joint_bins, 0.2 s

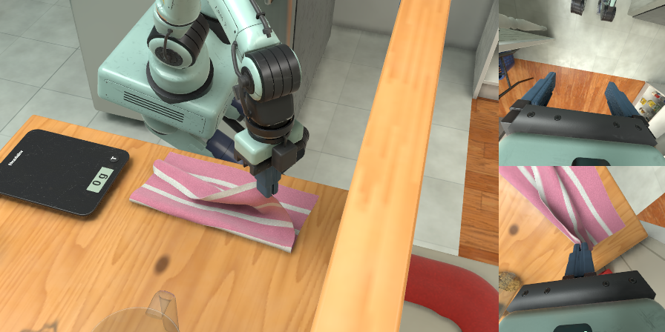R joints -2 2 -47 85 -4 71 -12, 218 -516 868, 1 1 -100, 56 83 2, 2. L joints -43 32 -1 52 -22 100 37, 362 -32 979, 0 0 -100, 0 100 0, 94. Torso joints 152. Camera 374 -1123 1555, -21 67 -72, 95 31 1

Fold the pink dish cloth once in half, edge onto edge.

120 127 136 137 120 123 159 0 128 128 128 128 128 128 128 255 128
